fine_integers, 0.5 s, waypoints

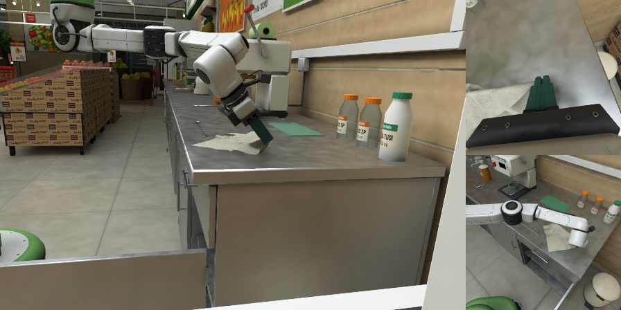R 355 -761 909, 50 -42 -76, -74 -66 -12, 3. Camera -417 -1153 1075, 82 52 -24, 55 -84 4
35457,-76088,90872,25278,-11962,9935,258

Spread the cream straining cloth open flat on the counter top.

35419,-76733,89012,24876,-12549,10078,958
